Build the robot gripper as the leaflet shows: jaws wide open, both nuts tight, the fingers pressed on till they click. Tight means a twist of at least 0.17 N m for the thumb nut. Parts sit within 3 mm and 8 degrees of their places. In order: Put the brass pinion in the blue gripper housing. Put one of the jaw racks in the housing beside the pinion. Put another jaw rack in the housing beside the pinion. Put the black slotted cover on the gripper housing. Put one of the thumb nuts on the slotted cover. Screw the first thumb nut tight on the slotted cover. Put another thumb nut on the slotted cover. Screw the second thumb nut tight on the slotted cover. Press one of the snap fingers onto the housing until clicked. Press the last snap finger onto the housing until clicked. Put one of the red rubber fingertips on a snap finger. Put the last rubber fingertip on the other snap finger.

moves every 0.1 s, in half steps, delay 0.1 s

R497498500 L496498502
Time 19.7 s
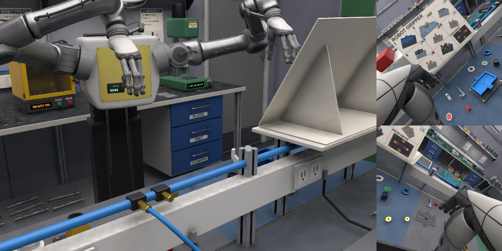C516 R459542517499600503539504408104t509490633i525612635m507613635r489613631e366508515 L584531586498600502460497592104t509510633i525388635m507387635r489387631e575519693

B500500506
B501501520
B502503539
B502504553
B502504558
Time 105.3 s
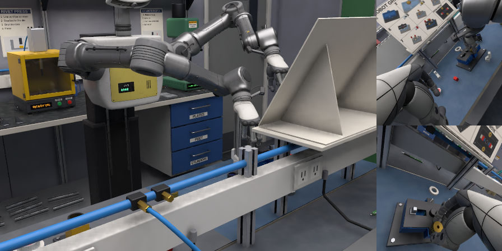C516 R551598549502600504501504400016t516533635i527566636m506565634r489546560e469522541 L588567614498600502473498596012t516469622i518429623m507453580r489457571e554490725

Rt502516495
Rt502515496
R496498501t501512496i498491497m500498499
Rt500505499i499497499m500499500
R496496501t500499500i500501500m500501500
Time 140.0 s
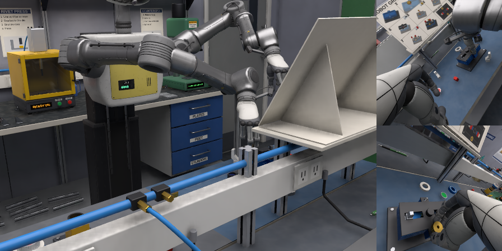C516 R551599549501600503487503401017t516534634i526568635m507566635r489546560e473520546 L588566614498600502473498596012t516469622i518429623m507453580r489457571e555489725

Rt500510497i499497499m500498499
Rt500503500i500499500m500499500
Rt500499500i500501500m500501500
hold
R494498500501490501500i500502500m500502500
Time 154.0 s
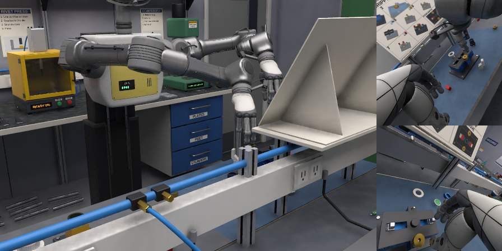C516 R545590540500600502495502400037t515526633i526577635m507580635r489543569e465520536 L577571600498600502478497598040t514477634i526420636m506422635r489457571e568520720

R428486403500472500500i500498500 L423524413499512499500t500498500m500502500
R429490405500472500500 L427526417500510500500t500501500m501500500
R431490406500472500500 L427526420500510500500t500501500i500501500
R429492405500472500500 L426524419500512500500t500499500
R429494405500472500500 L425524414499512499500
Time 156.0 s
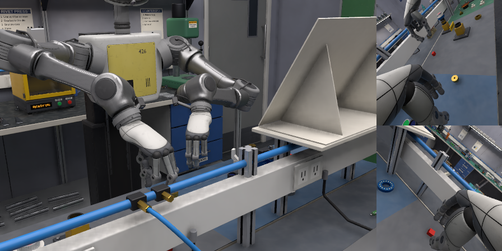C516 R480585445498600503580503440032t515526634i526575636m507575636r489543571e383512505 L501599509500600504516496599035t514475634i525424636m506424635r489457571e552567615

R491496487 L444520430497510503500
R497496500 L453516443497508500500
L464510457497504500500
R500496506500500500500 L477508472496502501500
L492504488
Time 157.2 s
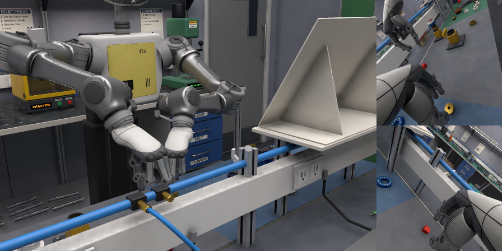C516 R477585442498600502582503442032t515526634i526575636m507575636r489543571e383513505 L487604492500600503524497597035t514475634i525424636m506424635r489457571e535566599

R504496504 L503496503
R505496506 L504496502
hold
L503498503
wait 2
Re507514499 L498512504e497516497
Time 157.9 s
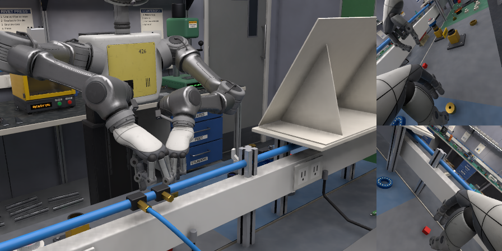C516 R478585442497600502582503442032t515526634i526575636m507575636r489543571e383513505 L488604492500600503524497597035t514475634i525424636m506424635r489457571e535566599

L498528504
L498540504
L500536503
L498532504
L500520503
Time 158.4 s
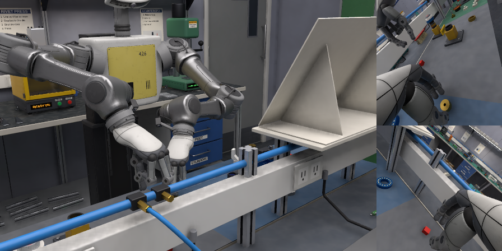C516 R478584442498600502582503442032t515526634i526575636m507575636r489543571e383514505 L487611492500600503524497597035t514475634i525424636m506424635r489457571e534570600

L500510503
hold
hold
hold
Lt500497500i500504500m500503500
L498500504t501496500i500506500m500504500
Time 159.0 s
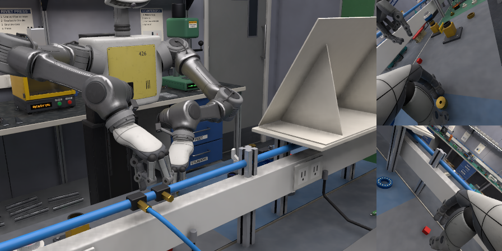C516 R478585442498600502582503442032t515526634i526575636m507575636r489543571e383514505 L487615492500600503524497597035t514475634i525424636m506424635r489457571e534572601

Lm500504500
Lt501496500i500506500m500504500
Li500506500m500504500
Lt501497500i500506500m500504500
Lt501497500i500506499m500505500
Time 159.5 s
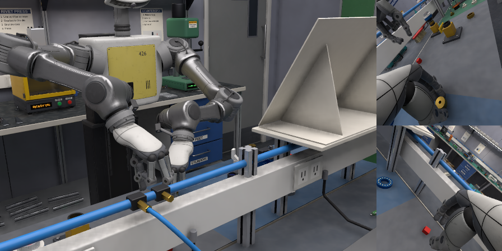C516 R478585442498600502582503442032t515526634i526575636m507575636r489543571e383514505 L487615492500600503524497597022t515470634i526432636m506430635r489457571e533572601

Lt500501500i500501499m500504500
Lm500505500
L501496504m500502500
L501494504t501493498i499504499m500501499
L501492504t501487497i499506499m500502498r500500497
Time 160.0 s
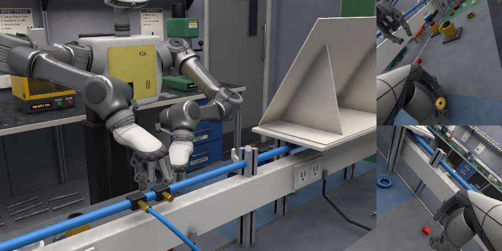C516 R478585442498600502582503442032t515526634i526575636m507575636r489543571e383514505 L487615492500600503524497597021t515471634i526434635m506435636r489457571e534572601

L500486503t501491499i499504500m500501499
L500480503t501492499i499505499m500502499r500500497
L501472501t500492498i499507498m500503499r500500497
L501466501t501490498m500504499r500500497
L500464503t501489497i499508497m500505498r500500497
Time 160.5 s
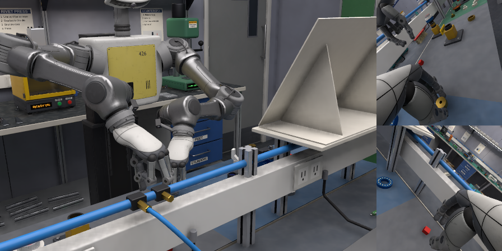C516 R478585442498600502582503442032t515526634i526575636m507575636r489543571e383514505 L487610492500600503524497597018t515468634i526434636m506434635r489457567e534571600

L498466504t501489498i499508498r500499497
L500470503t501489497r500499497
L501476501t501489497m500504499r500499497
L501486501t501489497r500499498
hold
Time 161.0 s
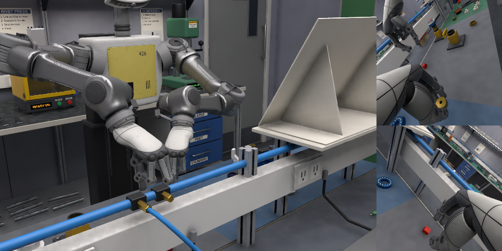C516 R478585442498600502582503442032t515526634i526575636m507575636r489543571e383514505 L487604492500600503524497597017t515468634i526435636m507435635r489456562e535567599

Lt501489497r500498499
Lt501489497
L503494506500498500500t501489497
L516484512499488501500
L536472519499474501500
L557468529499458501500t501489497i498508497
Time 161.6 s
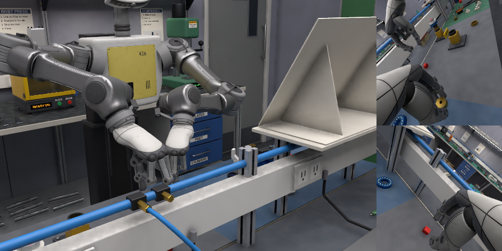C516 R478585442498600503582503442032t515526634i526575636m507575636r489543571e383514505 L489602493500600503521498598017t515468634i526435636m507435635r489454561e536567599

L569470537501448501500t501487497m500505498e527504524
L579476542501440501500t501486496i498509496e526506525
L580478540500438500500t501485496i498509497e520508522
L580482540500438500500t501485496e516510521
L580484540500440500500t501485496e513508518
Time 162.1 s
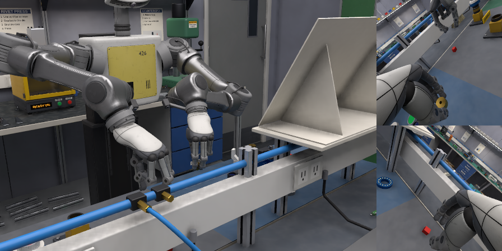C516 R478585442497600502582503442032t515526634i526575636m507575636r489543571e383514505 L509596502497600501475498597017t515468634i526435635m507435635r489454561e543569606

L580484540500440500500t501485496e509506513
L580484540500438500500t501486496e507506510
L580486540500438500500t501486496e504506507
L580486540500438500500t501486496e503504506
L580488543500438497500t501486496e503502503
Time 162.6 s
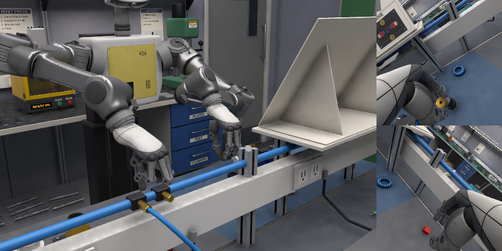C516 R478585442498600503582503442032t515526634i526575636m507575636r489543571e383514505 L531592514495600497429499570017t515468634i526435636m507435635r489454561e546572611

L580490543500438497500t501486496e501502501
L579494542501438499500t501486496e525468504
L579494539500438500500t501486496e559412508
L582494539499438499500t501486496e570380512
L577494540499442499500t501486496e555388510
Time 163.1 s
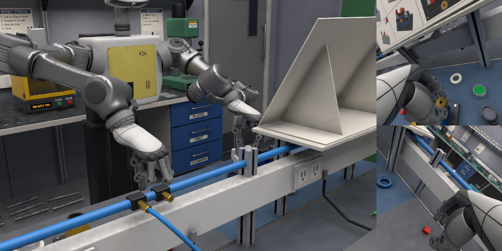C516 R478585442498600502582503442032t515526634i526575636m507575636r489543571e383514505 L552591528498600495403499523017t515468634i526435636m507435635r489454561e553565614

L568498536500448500500e532416506
L557502529500456500500e517444501
L541506522500468500500e507468499
L526510517500478500500e503486497
L512506510
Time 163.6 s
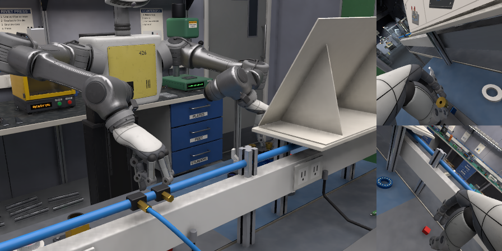C516 R478585442497600502582504442032t515526634i526575636m507575636r489543571e383514505 L567591538501600493402500480017t515468634i526435636m507435635r489454561e562546616

L505500506
hold
hold
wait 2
L499500501
L497500503
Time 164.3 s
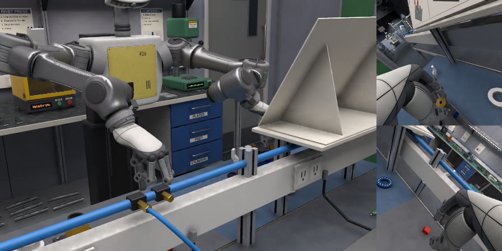C516 R478585442498600502582503442032t515526634i526575636m507575636r489543571e383514505 L569592539502600493403500476017t515468634i526435636m507435635r489454561e562546616

hold
hold
hold
L500502503500500497500
L500508503500500494500e496492493
L500512503e497486494
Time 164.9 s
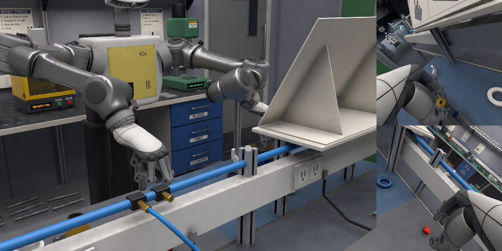C516 R478585442497600502582503442032t515526634i526575636m507575636r489543571e383514505 L569593539502600493403501476017t515468634i526435636m507435635r489454561e562546616

L500508503e499484496
L501506504e499488496
L501506504e500488494
L500504503e500486494
L500504503e497488494
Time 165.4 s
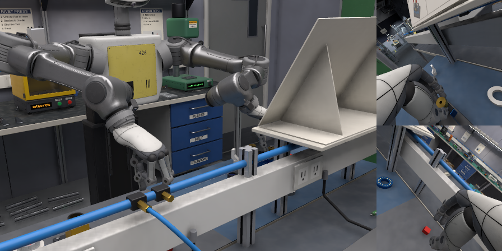C516 R478585442497600502582503442032t515526634i526575636m507575636r489543571e383514505 L569595539504600494403503476017t515468634i526435636m507435635r489454561e562542616

Le497492494
hold
hold
hold
hold
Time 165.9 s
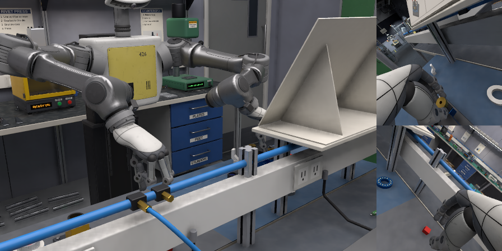C516 R478585442498600502582503442032t515526634i526575636m507575636r489543571e383514505 L569596539504600494403502476017t515468634i526435636m507435635r489454561e563540616

hold
L501498504t502486496i498510496
hold
hold
L501496504
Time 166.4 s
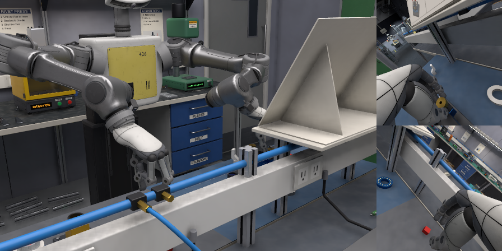C516 R478585442498600502582503442032t515526634i526575636m507575636r489543571e383514505 L569596539504600494403502476017t515469634i526436635m507436635r489454561e563540616

hold
Lt502488497i498508498m500503499r500500499
L500500503t502485496i498509497m500504498
L500506503t502487497i498508498m500503499e496494496
L501508504t502487497e496492493
